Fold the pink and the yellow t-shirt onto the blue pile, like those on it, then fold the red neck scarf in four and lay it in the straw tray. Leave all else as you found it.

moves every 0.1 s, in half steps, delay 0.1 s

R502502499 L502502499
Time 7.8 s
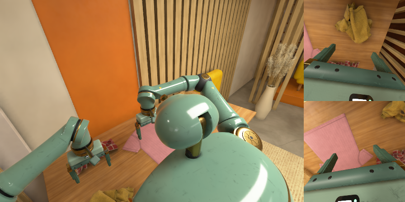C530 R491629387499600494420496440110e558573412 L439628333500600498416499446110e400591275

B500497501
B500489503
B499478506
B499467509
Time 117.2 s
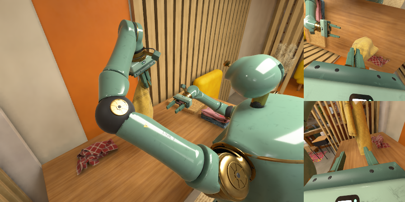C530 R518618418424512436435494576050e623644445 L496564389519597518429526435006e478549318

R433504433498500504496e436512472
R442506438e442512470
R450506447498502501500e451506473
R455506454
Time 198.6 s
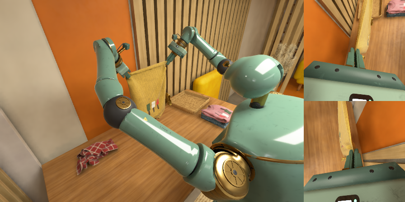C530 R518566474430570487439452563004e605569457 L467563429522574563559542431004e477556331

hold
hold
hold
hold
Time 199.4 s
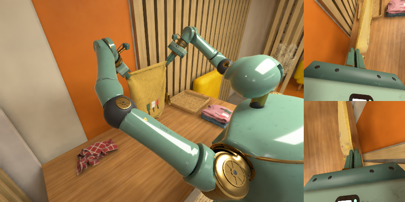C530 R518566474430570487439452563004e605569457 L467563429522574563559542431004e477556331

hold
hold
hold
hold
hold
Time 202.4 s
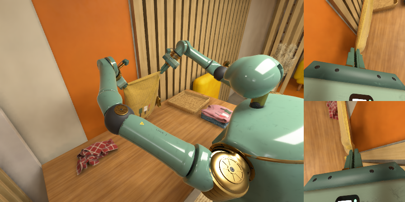C530 R509585483427569496443443560004e604581459 L459582439513573567557550435004e473565333

R545562449494502485500 L544560452485498496500
R545562446493502483500 L543562450482498496500
R548564446494502485500 L545562446483498497500
R551568444494502485500 L547564442483496497500
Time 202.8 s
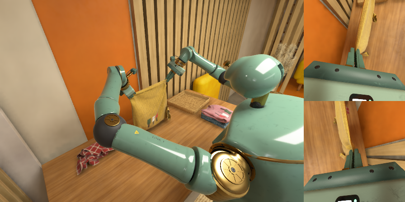C530 R519597473435576495439452563004e614589463 L469594428513580559559541431004e470566322

R552566441494502482500 L548564444483496497500
R549566441494502482500 L548566446483498497500
R547564445493502483500 L545568446482498496500
R547564449494502485500 L545566446482498496500
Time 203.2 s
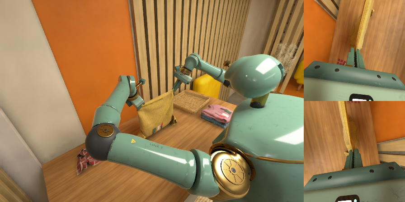C530 R532611459446584494435462566004e624596465 L480609415513587548562531428004e467568313

R547566452497502485500e524528500 L543566447486498498500
R544568454498502487500 L542566448490498500500
R539568455497502490500 L541566454490498500500
R538570456499502491500 L540568459488498501500
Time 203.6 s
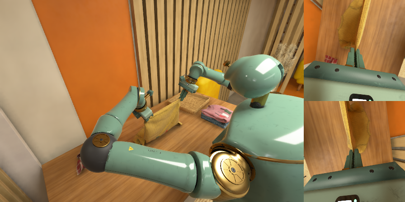C530 R541622450453588493433469568004e629601464 L489620405513590541564524427004e466571308

R535568460500500490500 L540568459488500501500
R535568463499500488500 L539568458490500500500e497508495
R534570461499502488500 L536568457491498501500
R535570463500502490500 L535566460491498501500
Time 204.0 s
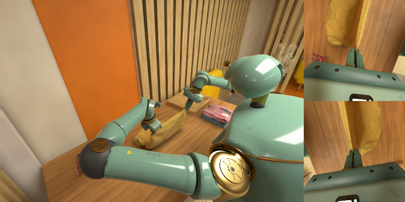C530 R549636441460591493432475568004e634607464 L497634395512593534564518426004e465573307

R535568463499500491500 L533566464490500500500
R533570464499500491500 L532570462490500500500
R532568465500502490500 L532572462491498501500
R531568464500502490500 L531570464491498501500
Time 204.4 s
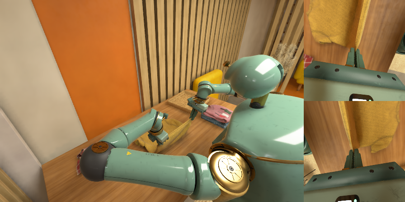C530 R558651432467594494431480569004e638614462 L506649386511596526565513425004e464579309

R529570465500500490500 L530568466491500501500
R527568466500500490500 L530568466491500501500
R527568466499500491500 L528568468491500501500
R528568468500500493500 L526568467491500501500e501524526
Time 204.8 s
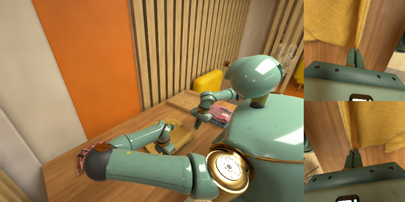C530 R564663425473596495430484570004e639618461 L512661379510597521565509425004e464583312

R528568470501500492500 L526568467491498501500
R526564474501500492500 L525564473491498501500
R516544484 L516542484
R505520494499500498500 L505518494
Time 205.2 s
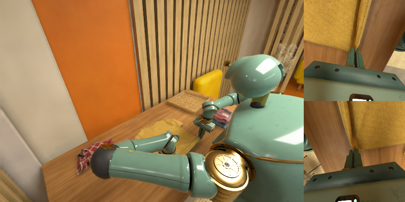C530 R570676419479598495429488570004e640624458 L517674373509599514566505425004e464590318

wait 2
L500510500
hold
L500510500
R501510502
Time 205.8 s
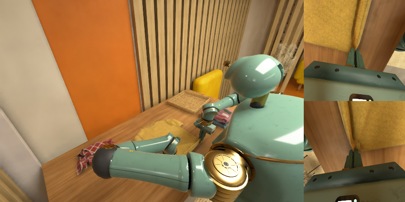C530 R570678418480598495429489570004e640624458 L518676372509599514566505425004e464591318

L500510500
R500510500
hold
L500510500499500498500
R503512498499500498500 L503512498
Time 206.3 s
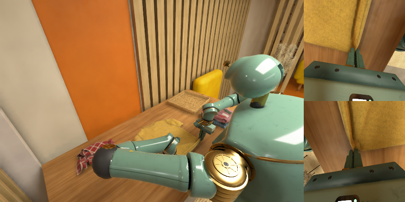C530 R570678418480598495429489570004e640624458 L518676372509599513566504425004e464591318

R508518494495500496500 L508518494495500496500
R513522491493500493500 L513520491491500494500
R515520490491500491500 L513520491491500491500
R514516488493500493514 L511516492493500493514
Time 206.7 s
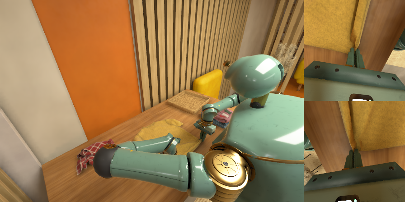C530 R573680416484598490429496570004e641625457 L520678371513599508566498425004e464592319

R512510486494500495509e504510495 L509512489494500495509
R511508487495500496520 L509510489495500496508
R507508490498500497500 L507508490498500497500
R504500495498498497510 L504500492499502498500
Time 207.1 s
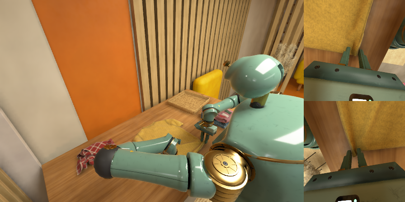C530 R575680414487598486429500570018e641626457 L522678369516599505566493425026e464593319

R499482498499494498500 L499482496499506498503
R492466503501490502505 L494466499500510500506
R488458504501490502500 L488456501501512502500
R483460500501486502500 L484458502501514502500
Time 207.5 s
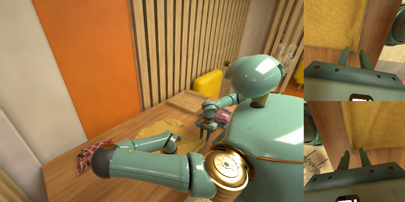C530 R574672414488598486425501566030e638622459 L521670368517599504560493421032e464587316

R479472495502478503500 L478466503502522503500
R474482491504472502500 L471474508505528507500
R468486486506470501500 L463478514505528507500e506466491
R462488481507470503500 L454478518503530508505e505464489
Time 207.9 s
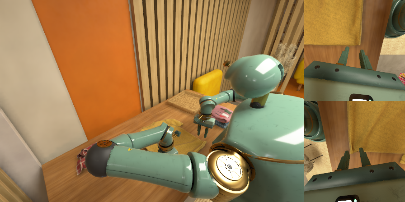C530 R569665413489598486415498552030e632619460 L516662369514599504547497412032e464581313

R460490475505470504500 L445480522503530508500e504470485
R458492471505472504500 L443482523505530507500
R455494468507470503500 L442486526506530508497
R452496468507470503500 L442488532504530509500
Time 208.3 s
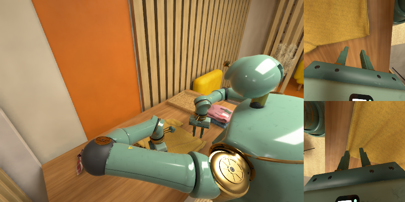C530 R560661408490599488405494531030e617616460 L504655374510599505525502403037e465575310

R451498466505470504500 L442492536504530509500
R452500463505470504500 L446494538506530508500
R453502462505470504500 L452498536506530508500
R457504464504470502500 L456504538503530508500
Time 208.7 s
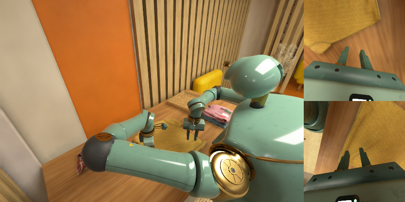C530 R547659399491599491401491505030e597610455 L490652382505600507499507400034e466572312

R462508463504470502500 L462510539501528509504
R465512464503468500500e452498470 L466514541501528509500
R463514462503466500500 L466518541501530509497
R464516459503466500500 L466522541500530507500
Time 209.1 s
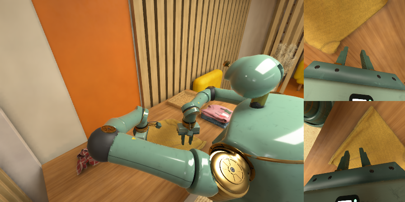C530 R540659392493599491402491483030e588609450 L483652390501600506479507403038e467572317

R466522458502466499500 L463526541500528507500
R466526458502468499500 L465528540501528509500
R467528457503468500500 L466532541501530509500
R470530455503466500500 L467536543501530509500
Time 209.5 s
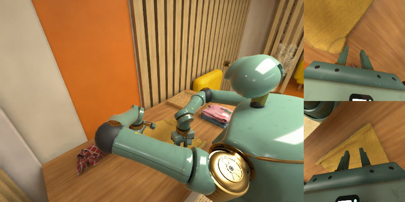C530 R531663382496600492411493455030e575607440 L474657400496600507454504411035e468575328

R469534453503466500500 L468538545501530509500
R469538453503468500500 L469542546500528507500
R471540452502468499500e467514450 L471546550500528507500
R475536459502472499500 L477544543500524507500
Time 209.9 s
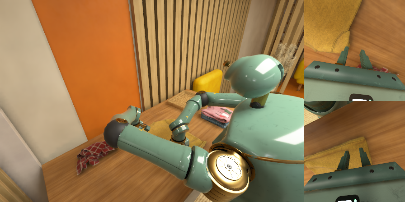C530 R524668373499600494424495436030e568607432 L467664408493600507437501422035e470579335

R487522478501486502500 L489526523502512506500
L497512507
L502508499
R503510500 L502510499500500500500
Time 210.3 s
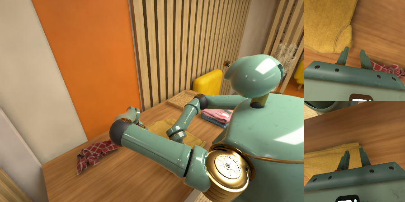C530 R522671369499600494430496429030e565608425 L464667412491599508431500428035e472583341

hold
hold
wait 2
L502506499
hold
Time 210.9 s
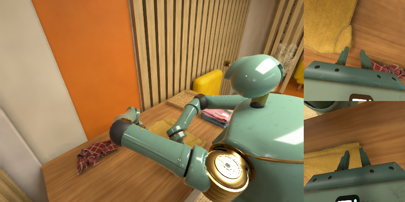C530 R522671369499600494430495429030e565609426 L464667412491599508431500428035e472584341

hold
hold
L511522519499502498503
L521536539496504498495
L519538538496504498500
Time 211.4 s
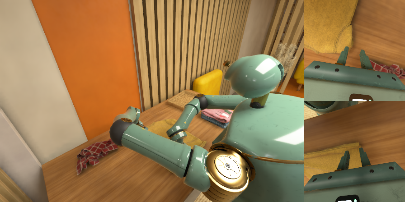C530 R522671369499600494430495429030e565608426 L465668414492599508430500428035e473584343

L513536525497504500500
L508536514
L503536508
L502534503
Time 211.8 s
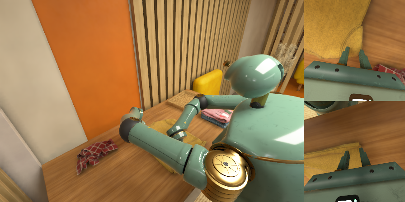C530 R522671369499600494430495429030e565608426 L469676420493600505428499430030e478592351

L503532500
L502524499
hold
hold
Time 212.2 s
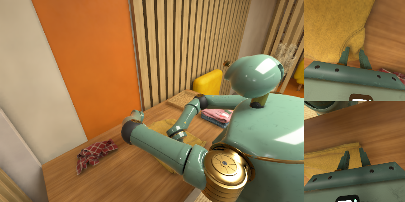C530 R522671369499600494430495429030e565608426 L469680421493600506428499430030e478594352

L503508500500500500493
L505508504500500500490
L505510504500500500494
L505510504500500500490
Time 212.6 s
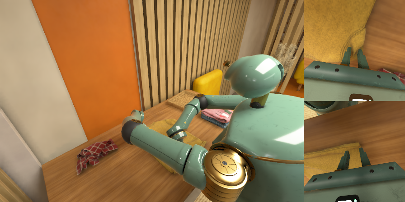C530 R522671369499600494430495429030e565608426 L469679421493600506428499430020e478594352

L504508502
L504508502500500500497
L504506502
L504508502
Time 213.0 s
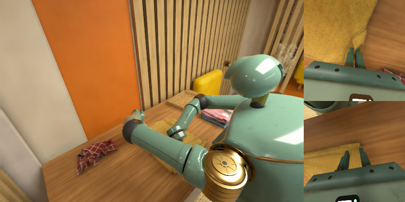C530 R522671369499600494430495429030e565608426 L470679422493600505428499430007e479594353

L504508502
L504508502
L504506502
L503504500
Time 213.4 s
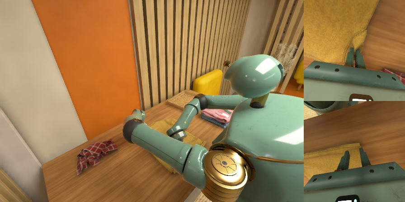C530 R522671369499600494430495429030e565608426 L470679422493600505428499430006e479594353

hold
hold
hold
L505492504496500505500
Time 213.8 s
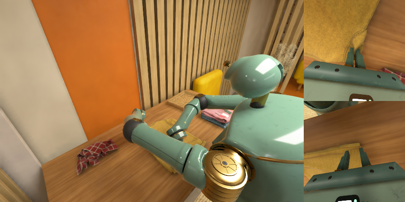C530 R522671369499600494430495429030e565608426 L471679423493600505428499430006e479593353

L509476506491498509500
L510472507491498511495
L510476510491500511500
L510476510490498510500
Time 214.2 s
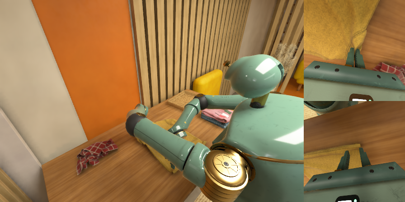C530 R522671369499600494430495429030e565608426 L472672424486599500429490430005e482589357

L510478507490498510500
L508488504493500507500
hold
hold
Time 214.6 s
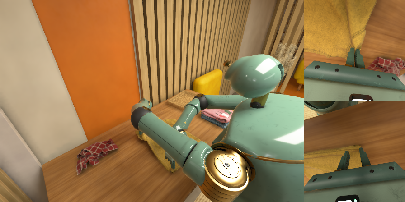C530 R522671369499600494430495429030e565608426 L474667425480598494431482430005e487585362

L500510500
hold
hold
hold
R491532501
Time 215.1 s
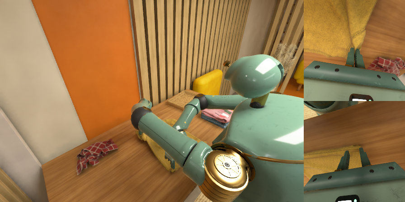C530 R522671369499600494430495429030e565608426 L474667426480598494431482430005e487585362

R483552504
R485552503
R488542501
R494534499
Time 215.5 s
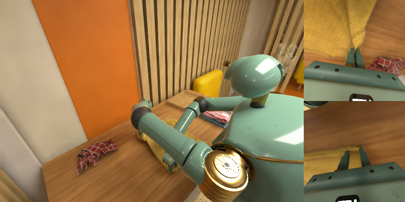C530 R518680370500600494430495429030e565613423 L474667426480598494431482430005e487585362

R500528500
R502520499
R502516499
hold
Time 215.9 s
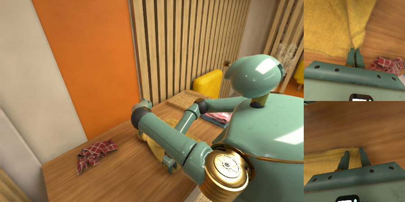C530 R518682370499600494430495429030e565614423 L474667426480598494431482430005e487585362

hold
R501510502500500500495
R502510503500500500490
R505510504
R504510502500500500494
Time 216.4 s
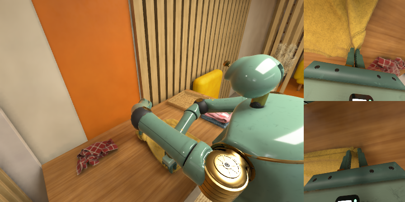C530 R519683370499600494430495429020e565615423 L474667426480598494431482430005e487585362

R504510502
R504510502500500500495
R504510502
R502510503500500500497
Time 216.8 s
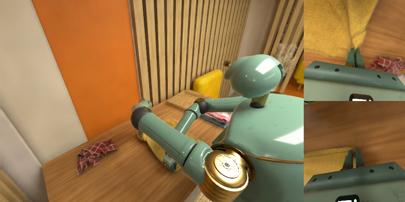C530 R519683371499600494430495429010e566615424 L474667426480598494431482430005e487585362

R502510503
R504510502
R504510502
R504510502
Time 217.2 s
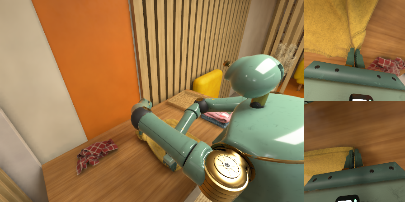C530 R520683371499600494430495429005e566614425 L474667426480598494431482430005e487585362

R504508502
R504506502
R503506500
hold
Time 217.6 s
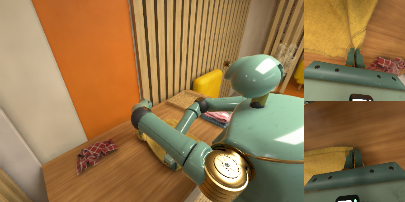C530 R521682372499600494430495429005e566614426 L474667426480598494431482430005e487585362

hold
hold
R504498502496500505500 L508504504501502504500
R508488504490500510500 L515498511503504508500
R510486507488500511500e527510535 L520498515504504509500
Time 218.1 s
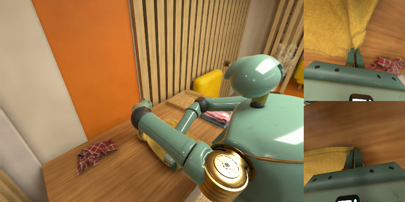C530 R521681372498600493430493429005e567614427 L474667426479598494431481431005e487585362

R510488507489500513500e529512534 L522502514503504510500
R511492509488500514500e535512536 L520504515504504512500
R514494510486500515500e542516539 L522506517502504513500
R518494512486500518500e548520540 L524506517502504516500
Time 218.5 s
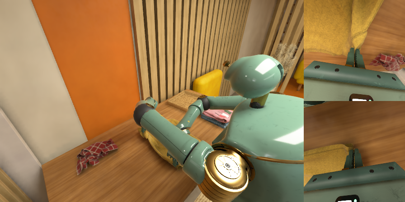C530 R523676374487598482432478430004e577617438 L479665430470595498430477432005e492582365

R518494514486500518500 L526506519503504515500
R519500516486500515500 L524506520502506513500
R519504516484500516500 L523506518502506516500
R519510516484500516500 L524510517502506516500e526508519
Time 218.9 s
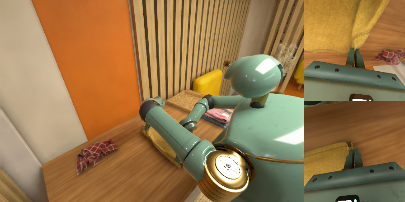C530 R526673376476593473435464433004e585620444 L483665434461592500430471434005e496582369

R516512516486500515500 L526514519500506517500e524518517
R515514514486500515500 L524520517500506517500e526526519
R518516514487500516500 L524526517500508517500e526530519
R518514514487500516500 L524528517501508519500e528532519
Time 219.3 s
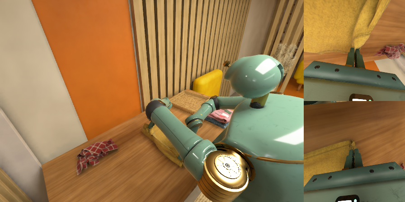C530 R529674380465586462440449438004e599627450 L488666438450586503432462437005e502585373

R519518513486500515500 L524530517501508519500e530534518
R516520513486500515500 L522532517500508517500e532536517
R515522511488500514500 L520534515500508517500e533540516
R517528510488500514500 L519538513499508520500e536546513
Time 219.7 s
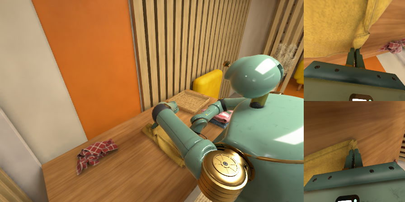C530 R532675383455577454447436444004e614633452 L492671442439579506434453441004e508593377

R515530511489500513500 L518538512500506517500
R509522509493500507500 L512528506501504512500
R503514500
L499510498500500500500
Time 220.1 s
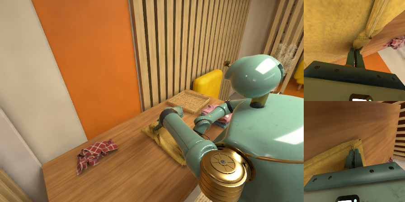C530 R535678385449569448453427450004e625636452 L496676445430571509438445444004e515601379

hold
hold
L502508499
hold
hold
